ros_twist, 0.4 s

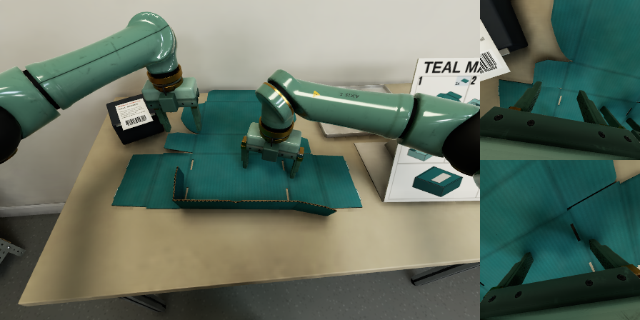R 546 -72 15, 0 0 -100, -26 -96 0, 110. L 633 147 77, 0 -6 -100, 0 -100 6, 70. Base. Head 0 50. Camera 201 0 455, 64 0 -77, 0 -100 0

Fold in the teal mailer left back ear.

right_twist: {linear: {x: 0.000, y: 0.000, z: 0.000}, angular: {x: 0.00, y: 0.00, z: 0.00}}
right_gripper: {position: 0.110}
left_twist: {linear: {x: 0.001, y: 0.059, z: -0.048}, angular: {x: 0.00, y: 0.00, z: 0.00}}
left_gripper: {position: 0.070}
cmd_vel: {linear: {x: 0.000, y: 0.000}, angular: {z: 0.000}}
head: {pan: 0.00, tilt: 0.00}
